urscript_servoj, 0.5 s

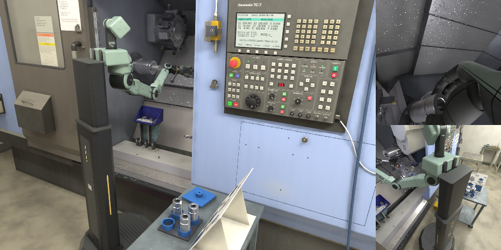R joints -28 61 60 -70 -72 -26, 868 147 1271, 28 -94 -21, 96 28 5, 40, tips 21 27 148, 31 85 150, 8 86 150, -13 51 67. Torso joints 644. Base. Camera -758 -1524 1688, 63 70 -34, 74 -67 2
servoj([-0.4918, 1.0573, 1.0412, -1.2156, -1.2594, -0.4453])
rq_move(168)
set_thumb([0.021, 0.027, 0.148])
set_index([0.031, 0.085, 0.150])
set_middle([0.008, 0.086, 0.150])
set_ring([-0.013, 0.051, 0.067])
set_torso([0.644])
set_base([0.000, 0.000, 0.0000])

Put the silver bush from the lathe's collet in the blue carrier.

servoj([-0.5369, 0.8448, 1.4621, -1.1438, -1.5543, -0.4097])
rq_move(201)
set_thumb([0.021, 0.057, 0.139])
set_index([0.029, 0.069, 0.146])
set_middle([0.008, 0.070, 0.144])
set_ring([-0.014, 0.052, 0.067])
set_base([0.000, 0.000, -0.0006])
